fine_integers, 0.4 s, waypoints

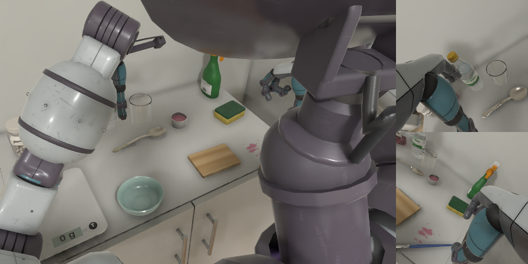R 552 -488 136, -1 6 -100, 98 18 0, 37, tips 22 17 148, 24 94 141, 8 55 93. L 730 -49 181, 0 0 -100, -100 0 0, 119, tips 21 14 152, 30 -130 154, 6 -130 154. Camera 70 162 639, 62 -47 -64, -54 -83 8
55185,-48838,13599,-19784,-23784,-647,3717,2228,1679,14802,2354,9409,14068,833,5463,9282,72964,-4933,18091,22214,-22209,-1,11900,2137,1350,15194,2994,-12958,15360,579,-13009,15449

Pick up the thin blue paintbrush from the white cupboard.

53817,-47178,10596,-17975,-24638,-1021,1907,2412,3098,13320,2581,8380,13541,831,5461,9269,72960,-4912,18093,22225,-22204,-6,11900,2137,1350,15194,2994,-12958,15361,579,-13009,15449
